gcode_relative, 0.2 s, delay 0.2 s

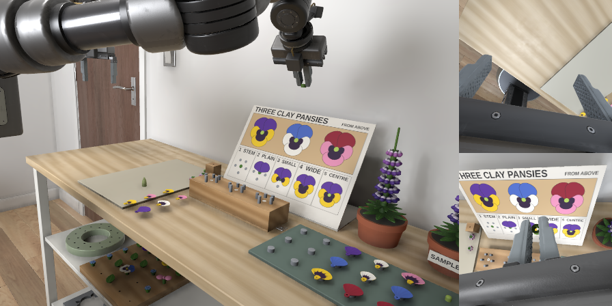R 598 -581 371, 73 9 -68, 12 -99 0, 11. L 583 214 316, 0 0 -100, 34 -94 0, 110. Base. Camera -183 -893 399, 81 53 -26, 56 -82 6

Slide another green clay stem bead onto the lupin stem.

T1 G91 G1 X6.9 Y-35.8 Z-3.1 A-0.3 B0.0 C-8.3 S7.3
